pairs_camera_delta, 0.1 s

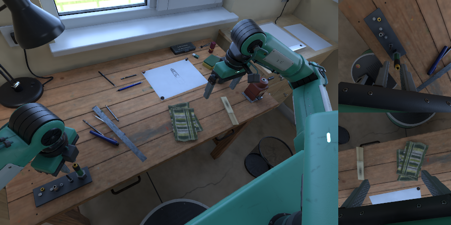R 181 -80 676, -14 58 80, -87 32 -39, 110. L -287 147 542, -14 58 80, 21 -77 60, 24. Base. Camera 699, 14 -58 -80

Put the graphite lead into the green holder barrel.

R: position x=+0 y=+0 z=+0 | L: position x=-14 y=+7 z=-3 rotation rx=+0.8 ry=-2.9 rz=-3.3 grip=-7 | base forward=+0 left=+0 turn_left=+0.0
